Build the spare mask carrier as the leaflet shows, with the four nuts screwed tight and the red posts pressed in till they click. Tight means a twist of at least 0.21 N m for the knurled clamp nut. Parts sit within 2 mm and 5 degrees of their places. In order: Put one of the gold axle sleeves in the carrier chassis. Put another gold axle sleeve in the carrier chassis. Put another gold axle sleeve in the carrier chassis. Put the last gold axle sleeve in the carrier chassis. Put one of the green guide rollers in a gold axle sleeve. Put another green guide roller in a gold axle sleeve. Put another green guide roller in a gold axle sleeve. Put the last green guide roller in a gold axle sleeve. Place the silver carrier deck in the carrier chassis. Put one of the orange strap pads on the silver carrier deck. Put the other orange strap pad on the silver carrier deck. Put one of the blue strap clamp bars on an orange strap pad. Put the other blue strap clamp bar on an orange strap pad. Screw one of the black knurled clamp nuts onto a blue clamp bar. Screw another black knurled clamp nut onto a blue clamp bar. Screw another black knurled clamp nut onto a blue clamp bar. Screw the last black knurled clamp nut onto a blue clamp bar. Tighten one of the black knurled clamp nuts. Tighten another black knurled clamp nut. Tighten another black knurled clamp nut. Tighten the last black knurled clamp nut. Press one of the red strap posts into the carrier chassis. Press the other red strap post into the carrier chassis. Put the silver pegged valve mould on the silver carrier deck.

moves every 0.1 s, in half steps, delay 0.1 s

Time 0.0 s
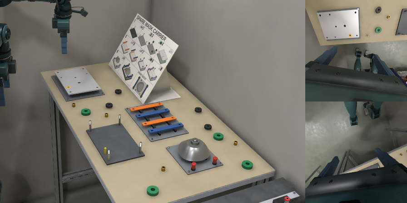C530 R389687569500600499484501599110e380645496 L419689678500600500515500401110e350645707

hold
B501499501
B503497503
B505493507
B508490511
B511486514
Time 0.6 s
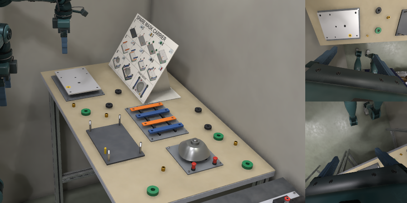C530 R391687569500600499483501599110e384645495 L420689678500600500516500401110e350645705

B513483518
B516480521
B518478524
B520475527
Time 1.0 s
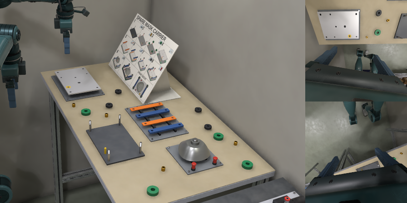C530 R399687567500600499477501597110e398645493 L422689678500600500522500402110e351645701

B522473529
B525470531
B526468534
B527467536
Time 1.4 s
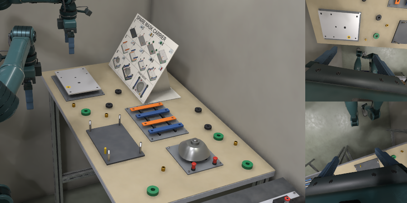C530 R413687565500600499469501595110e420645491 L426689678500600500531500405110e353645694

B529465537
B530464538
B531463540
B531463540
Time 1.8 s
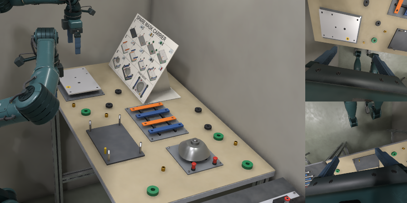C530 R431687565500600499458501591110e446645492 L431689679500600500541500409110e357645686

B532462541
B532462541
B532463541
B531463540
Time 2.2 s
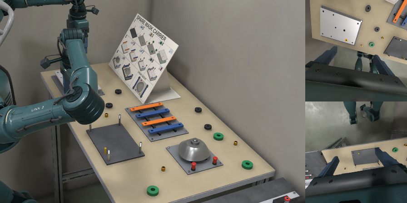C530 R450687567500600499447501585110e474645497 L436689680500600500552500415110e361645678

B530464539
B529464538
B528466536
B527467535
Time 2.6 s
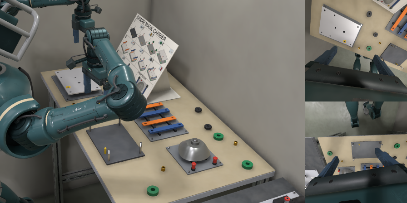C530 R468687572500600499437501578110e500645504 L440689682500600500562500422110e366645671

B525470533
B523472531
B521474528
B519476525
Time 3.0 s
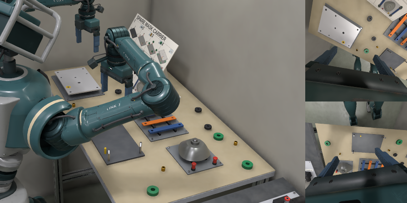C530 R482687577500600499430501572110e519645513 L443689683500600500569500428110e371645666

B517479522
B515482519
B512485516
B509488512
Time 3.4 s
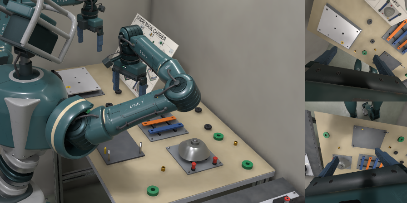C530 R492687581500600499425501566110e531645519 L446689685500600500574500433110e374645663

B507491509
B504495506
hold
hold
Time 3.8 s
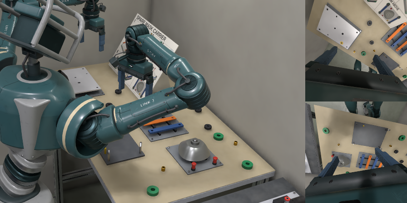C530 R494687583500600499424501565110e535645521 L447689685500600500575500434110e375645662

hold
hold
R503504500500500500460 L501504498500500500460
R509518492500504500460 L504518485500500500460
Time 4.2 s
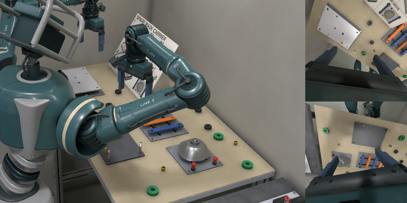C530 R494687583500600499424501565110e535645521 L446689685500600500575500434109e375646662

R520538485500506500460 L512536469500502500460
R534562476500508500460 L522560449500502500460
R546584468500510500460 L526580434500502500460
R551594464500512500460e516558438 L530590427500502500460e517514508
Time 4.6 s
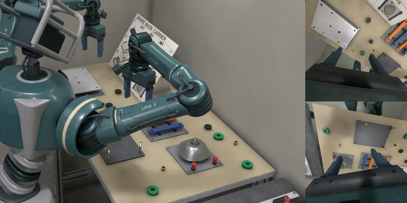C530 R500698579500600499427501569077e539654513 L450699677500600500575500434073e376649663

R551598461500512500461e510556432 L529592424500502500465
R552598460500510500500 L531592422
R554598461500510500500 L531592422
R551592464500510500500 L528588425500502500500
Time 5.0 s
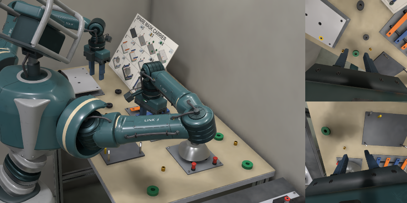C530 R512722569500600500434500575036e540667499 L457722658500600500574501433034e383652665

R547586463501510498500 L527584430
R536568470501510498500 L521566445498502499500e547516499
R525546481500508500500 L514544463
R512522491 L506522482
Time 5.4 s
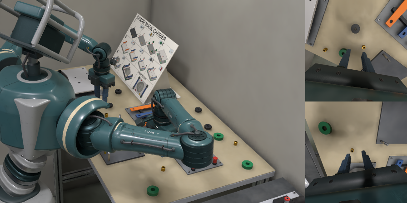C530 R520736563500600500439500579033e538674490 L462736646500600500573500432034e393656665

R504508498 L502508494
R500500500
hold
hold
R504514498501502498500 L511512499
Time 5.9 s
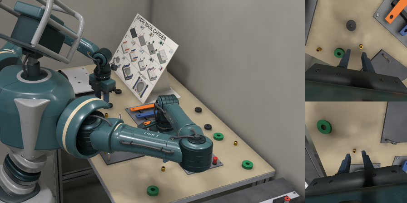C530 R521737563500600500440500580033e538675489 L462737645500600500573500432034e394657665

R510530497 L521528496
R511544496 L522540495
R510548497 L520542498
R507540498 L511538499
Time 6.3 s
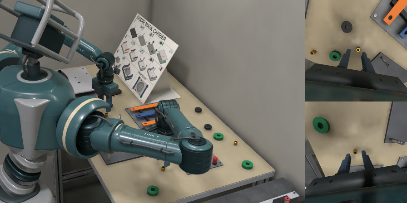C530 R523746562500600500440500580033e538677489 L466745644500600500573500432034e399661665

R503528500e501498508 L503530500
R500514500e501496508 L500516500
R500504500
hold
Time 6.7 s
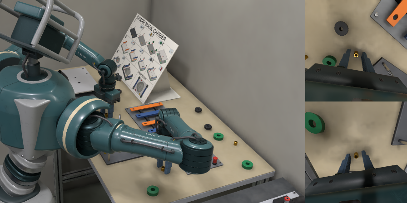C530 R523750562500600500440500580033e538677490 L467749644500600500573500432034e401663665

hold
R500500500498500499466 L500500500502500501466
hold
hold
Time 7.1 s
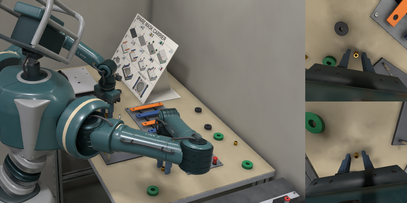C530 R523750562501600500440500580025e538677490 L467749644500600500573500432029e401663665

hold
hold
hold
R499496502 L500496500
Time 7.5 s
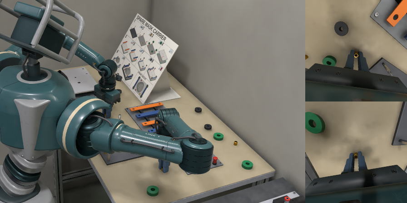C530 R523750562501600500440501580012e538677490 L467749644500600500573501432012e401663665

R495474506 L502478497
R486450514 L507458491
R462434541 L527440473500502500500e520466485
R441432568 L547432453e540462475
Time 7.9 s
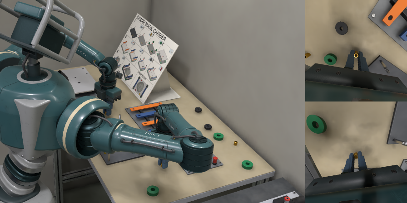C530 R519741566501600500440500580012e540674495 L469741641500600500573500431012e402659663

R431432581500502500500 L559430445500502500500e554464467
R430438580 L557438443
R446468559502502501500 L543468458
R466498537 L527498473500502500500
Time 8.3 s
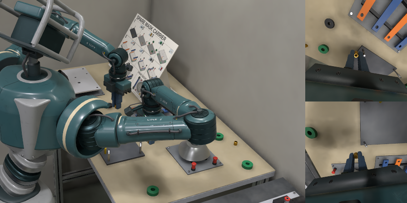C530 R505729582501600500441501581012e542665517 L480729630499600501572501431012e413653657

R486506517 L513508487
R496502505
hold
hold
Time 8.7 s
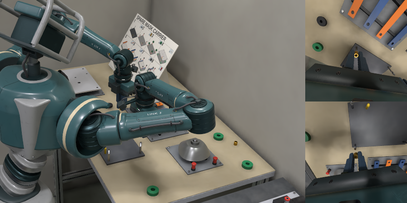C530 R503730584501600500442500581012e542665520 L482730629499600500572501430012e415654656

hold
hold
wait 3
R497512495 L499506492
R492522491 L494512485
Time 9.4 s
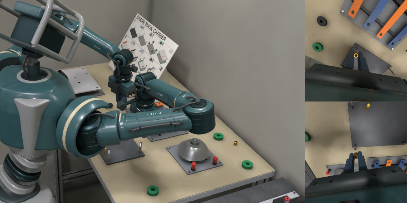C530 R503731583501600500441500581012e542665520 L482730628500600500572501430012e415654656

R495522493 L494516488
R498516499 L498514496
R500514500 L500514500
R500514500 L502514501
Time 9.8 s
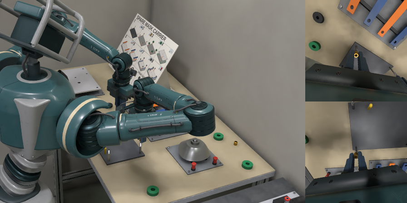C530 R502735583500600500441500581012e542667520 L481733627499600500572501430012e416655656

R500514500 L500514500
R500514500 L500514500
R500514500 L500516500
R500516500 L500518500
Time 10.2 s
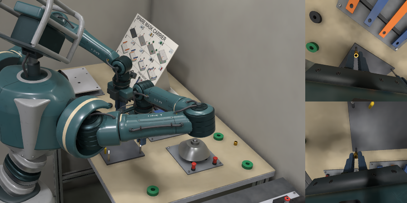C530 R502738582500600500441500581012e543669520 L481737627499600500572501430012e417657656

R500528500 L500528500
R500538500 L500536500
R502534501e500508510 L500534500
R502526501 L500526500
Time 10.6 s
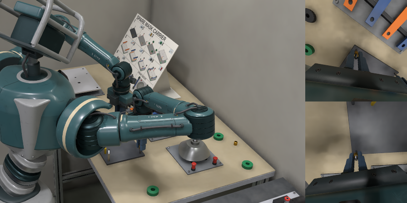C530 R502745583500600500441500581012e543671522 L481744627499600500572501430012e418660657

R500520500 L500522500
R501520498 L502518501
R501512498 L502510501
L500504500
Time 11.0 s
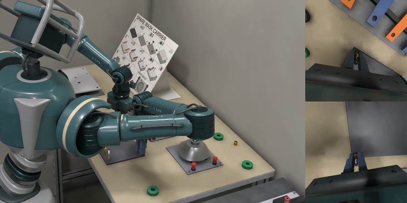C530 R502748582500600501441500581012e543673522 L481747627500600500572500430012e419662657

hold
hold
R502502501498500499522 L500500500500500500522
R502496501 L500496500
R500478500 L500478500
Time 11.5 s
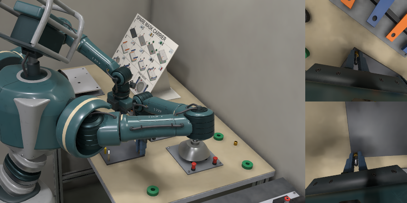C530 R502748583501600500441500581021e543673523 L481747627500600500572501430019e419662657

R500454500 L500458500e490472497
R506432502 L500436500e485462496
R518424504500506503500 L493426502e474460500
R541444509499528504500 L468438521500496500500e456466511
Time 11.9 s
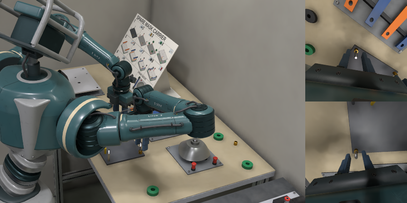C530 R504735583500600500443500582034e542667519 L481734627500600500572500430034e416655656

R560470514498550506500 L441462540500492500500e429476525
R574488520497566508500 L420488556498488499500e410490533
R576496519497574510500 L409506563499486502500e400500533
R576500519499580512500 L406516564499484502500e398508529
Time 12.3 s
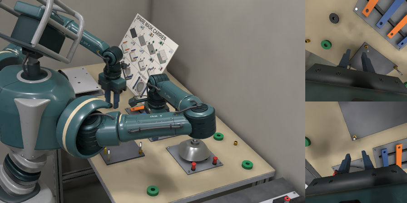C530 R517731586495600499478500598034e542667515 L467730636501600500576500435034e397652663

R578498521500584510500 L406516564500482500500e396512522
R579498522503588510500 L405518565500482500500e392516514
R578498524505590509500 L405518565500482500500e394520505
R578498524507592511500 L408516562499482502500
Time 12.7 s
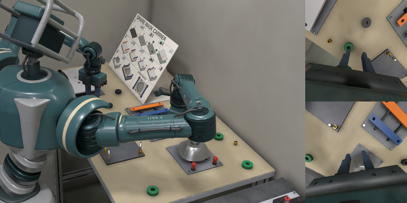C530 R534731591488599505541500591034e542669513 L447733651501600500584499446034e373656666

R578498524508594509500 L415516556499482502500
R580498525509596507500 L439520541502484501500e431538497
R584496526512596504500 L465524526502486501500e464536500
R585498524513596503500 L486518512
